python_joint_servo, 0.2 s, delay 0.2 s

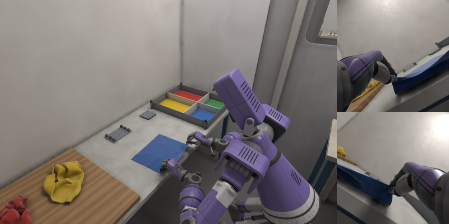R joints 54 47 -63 133 -49 -62 83, 498 -78 860, 80 14 -58, 57 10 81, 0, tips 15 38 125, 21 49 125, 5 48 126, -13 47 122. L joints 47 66 -57 137 -52 -60 100, 491 184 864, 81 -8 -58, -58 5 -81, 0, tips 14 -38 125, 19 -49 125, 4 -49 127, -13 -47 122. Torso joints 327. Base. Camera -66 855 1760, 52 -67 -52, -80 -60 -2
right.servo_j([0.946, 0.812, -1.108, 2.327, -0.859, -1.084, 1.453])
right.gripper.move(0.000)
right.move_thumb(0.015, 0.038, 0.125)
right.move_index(0.021, 0.049, 0.125)
right.move_middle(0.005, 0.048, 0.126)
right.move_ring(-0.013, 0.047, 0.122)
left.servo_j([0.827, 1.150, -0.989, 2.385, -0.899, -1.046, 1.737])
left.gripper.move(0.000)
left.move_thumb(0.014, -0.038, 0.125)
left.move_index(0.019, -0.049, 0.125)
left.move_middle(0.004, -0.049, 0.127)
left.move_ring(-0.013, -0.047, 0.122)
torso.move(0.327)
base.move(0.000, 0.000, 0.000)

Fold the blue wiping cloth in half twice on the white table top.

right.servo_j([1.121, 0.774, -1.044, 2.346, -0.449, -1.159, 1.246])
right.move_thumb(0.016, 0.055, 0.119)
right.move_index(0.020, 0.040, 0.122)
right.move_middle(0.005, 0.042, 0.123)
right.move_ring(-0.013, 0.048, 0.122)
left.servo_j([1.011, 1.146, -0.928, 2.429, -0.447, -1.068, 1.497])
left.move_thumb(0.016, -0.057, 0.119)
left.move_index(0.019, -0.038, 0.121)
left.move_middle(0.005, -0.043, 0.123)
